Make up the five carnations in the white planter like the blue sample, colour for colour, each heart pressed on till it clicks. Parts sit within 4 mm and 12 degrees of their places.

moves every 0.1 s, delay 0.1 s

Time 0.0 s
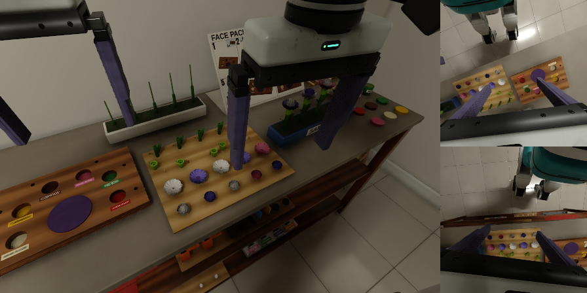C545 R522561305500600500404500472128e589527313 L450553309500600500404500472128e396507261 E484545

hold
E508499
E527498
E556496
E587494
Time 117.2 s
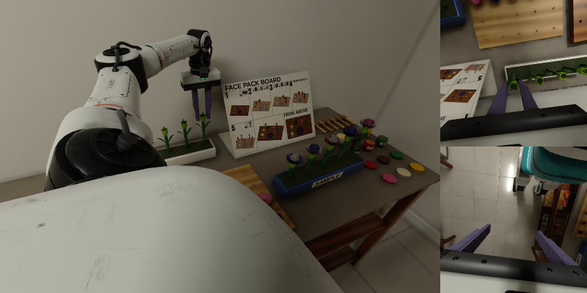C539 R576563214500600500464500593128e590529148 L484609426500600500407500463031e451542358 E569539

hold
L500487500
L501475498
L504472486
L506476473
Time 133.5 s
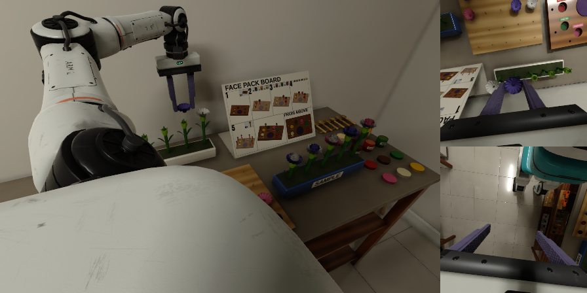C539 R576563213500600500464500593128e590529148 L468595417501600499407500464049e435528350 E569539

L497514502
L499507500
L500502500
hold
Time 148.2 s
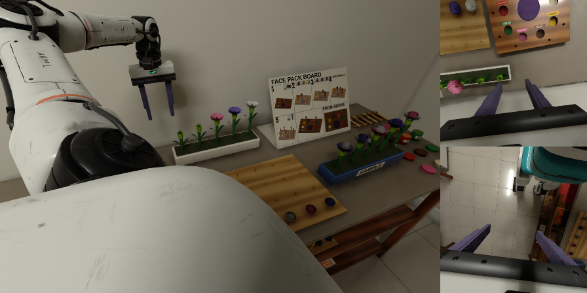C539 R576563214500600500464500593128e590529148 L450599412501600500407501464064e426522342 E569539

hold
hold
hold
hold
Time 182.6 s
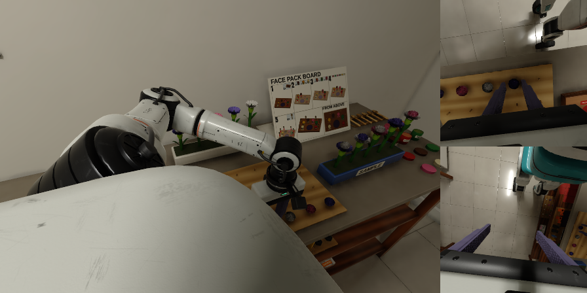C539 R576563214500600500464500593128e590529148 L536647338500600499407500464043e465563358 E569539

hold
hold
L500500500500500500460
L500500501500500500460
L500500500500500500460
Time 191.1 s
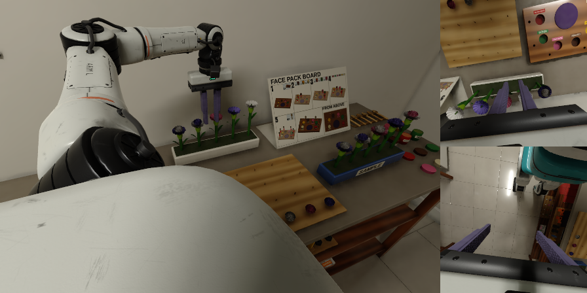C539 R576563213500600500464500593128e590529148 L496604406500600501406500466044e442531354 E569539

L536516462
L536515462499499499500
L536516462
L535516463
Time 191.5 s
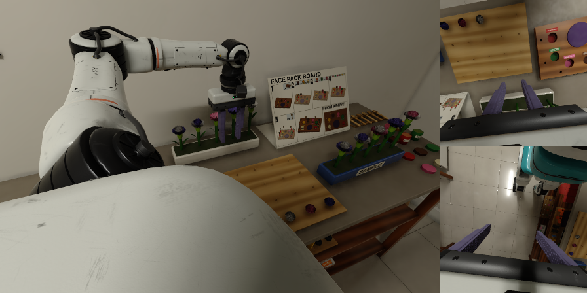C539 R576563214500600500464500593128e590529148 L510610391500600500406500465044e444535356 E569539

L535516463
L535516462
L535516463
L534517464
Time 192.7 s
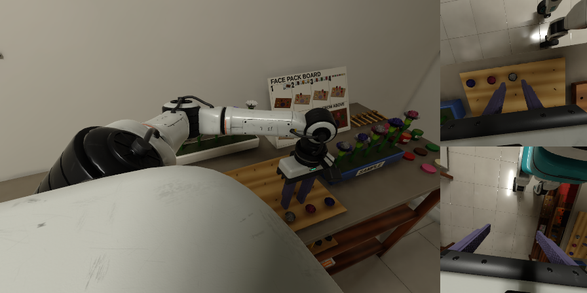C539 R576563214500600500464500593128e590529148 L554636345500600500406500465044e480570356 E569539

L500510500
hold
hold
hold
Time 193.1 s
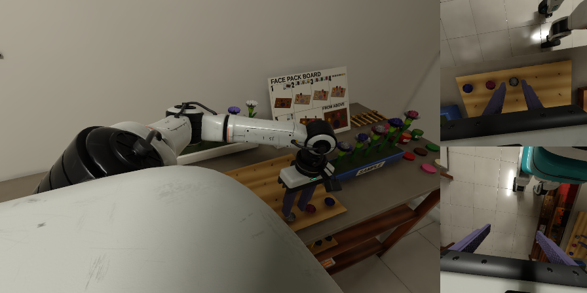C539 R576563214500600500464500593128e590529148 L554639345500600500406500465044e479571356 E569539

L500507501
L499515501
L499516501
L500513501
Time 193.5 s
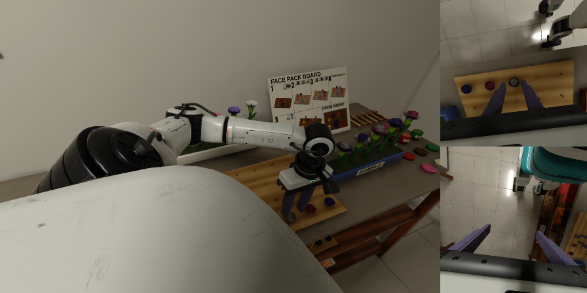C539 R576563214500600500464500593128e590529148 L554643345500600500406500465044e479572355 E569539

L500510500
L500508500
L500505500
hold
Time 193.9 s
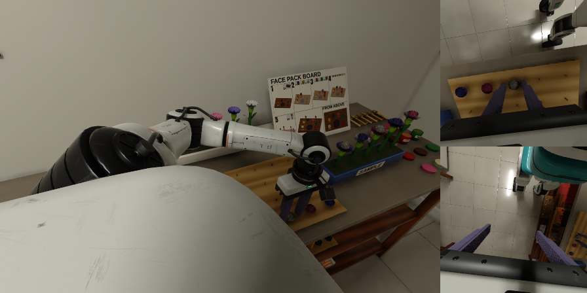C539 R576563214500600500464500593128e590529148 L554647345500600500406500465044e479574355 E569539

hold
L500500500500499500460
L500500500500499500460
L500500500500500500460
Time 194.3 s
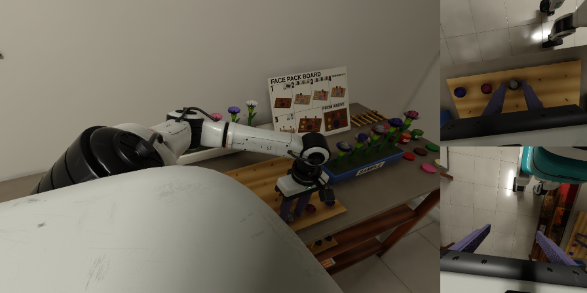C539 R576563214500600500464500593128e590529148 L554648345500600500407500464044e479574354 E569539

hold
L500499500500500500490
L500499500500500500490
L500500500500500500490
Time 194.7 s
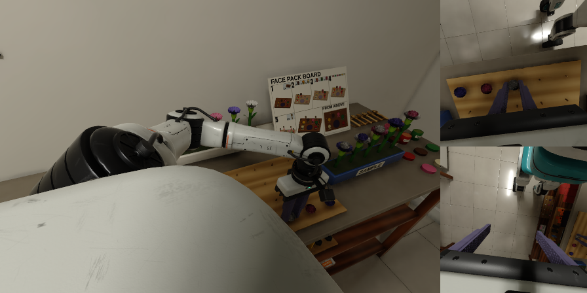C539 R576563214500600500464500593128e590529148 L554648345500600500407500464028e479574354 E569539

hold
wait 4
L500490500
L499480501
L495476509
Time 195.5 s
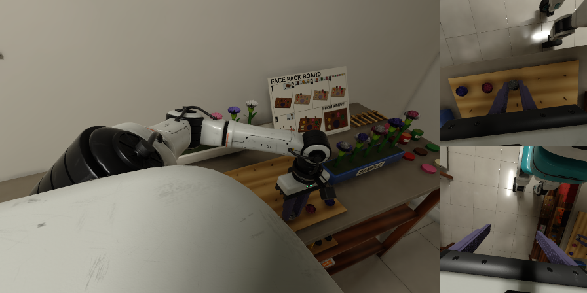C539 R576563213500600500464500593128e590529148 L554645345501600500407500464028e479573355 E569539

L488476519
L481476529
L476476535
L474478537
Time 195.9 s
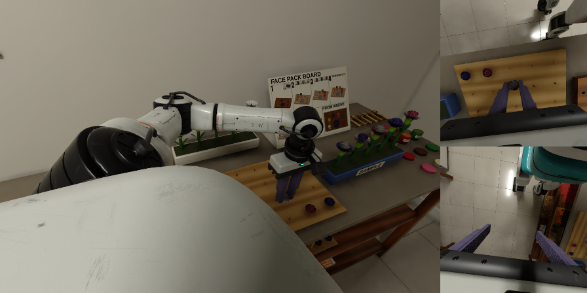C539 R576563214500600500464500593128e590529148 L547634355501600500407501464028e473566358 E569539

L475478539
L474478539
L473478538
L473479537
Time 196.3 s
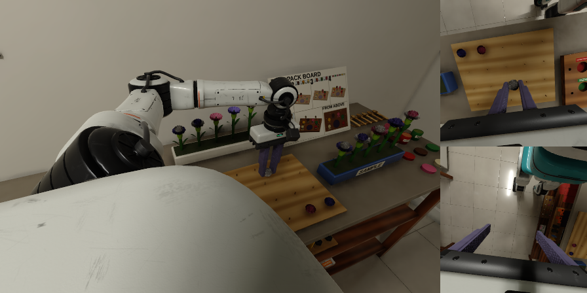C539 R576563214500600500464500593128e590529148 L534623374501600500407501464028e460553360 E569539

L474479537
L474479537501501500500
L474479537
L474479538
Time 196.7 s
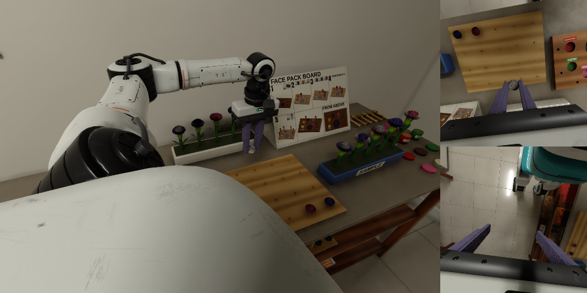C539 R576563214500600500464500593128e590529148 L522613391501600500406501465028e454545359 E569539

L475478538
L475478538500500501500
L475478539
L475478539
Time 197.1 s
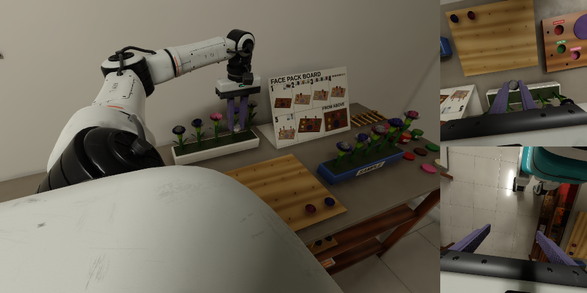C539 R576563214500600500464500593128e590529148 L511603408501600499406501465028e455545359 E569539

L474479538
L472483539
L472489537
L480503527
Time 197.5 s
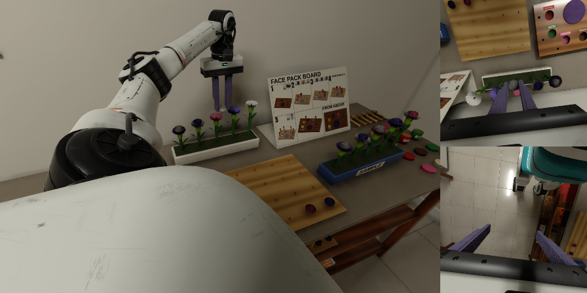C539 R576563214500600500464500593128e590529148 L499596425502600498406501465028e464547361 E569539

L490515517
L497517509
L500514503
L500508501
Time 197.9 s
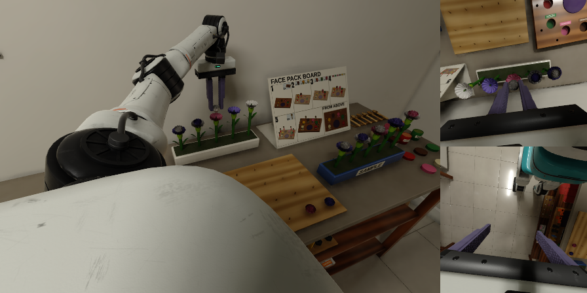C539 R576563213500600500464500593128e590529148 L496602429500600500406500465028e467548361 E569539

hold
hold
L501503501
L500506502
L500507501
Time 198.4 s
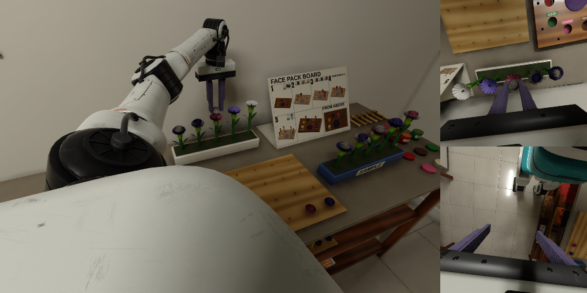C539 R576563214500600500464500593128e590529148 L497604429500600500406500465028e468549361 E569539

L500507500
L500507500
L501506500
hold
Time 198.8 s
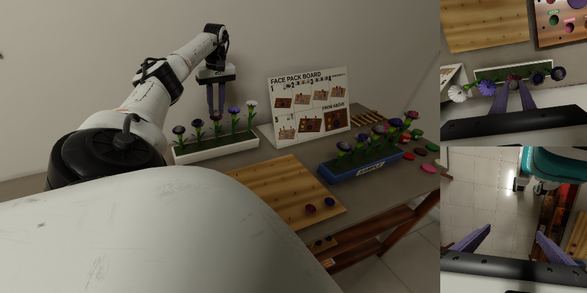C539 R576563214500600500464500593128e590529148 L496607429500600500406500465028e467549361 E569539

hold
L500500500
hold
L500500500500500500514
L500500500500500500507
hold
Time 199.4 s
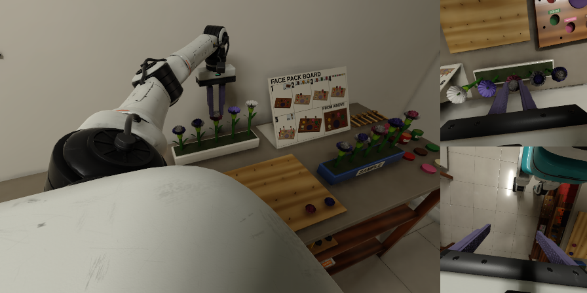C539 R576563214500600500464500593128e590529148 L497607429500600500406500465028e467550361 E569539

hold
hold
hold
L500499500
L500495500
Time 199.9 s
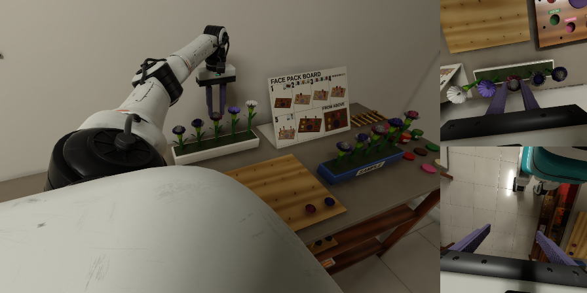C539 R576563214500600500464500593128e590529148 L497607429500600500406500465035e467550361 E569539

L500491500
L500492500
L500496500
L500498500
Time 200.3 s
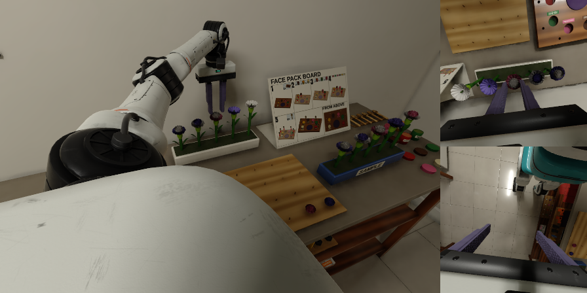C539 R576563214500600500464500593128e590529148 L497604429500600500406500465035e467549361 E569539

hold
L500500500
L500501500500500500475
hold
hold
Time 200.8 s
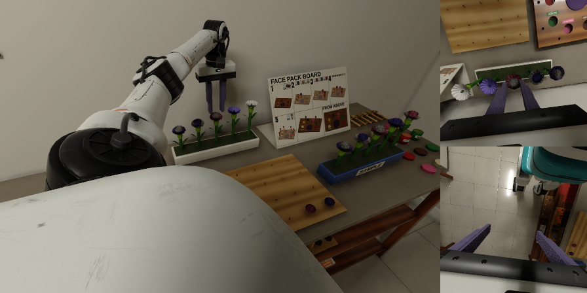C539 R576563214500600500464500593128e590529148 L497604429500600500406500465035e467549361 E569539

hold
hold
hold
hold
hold
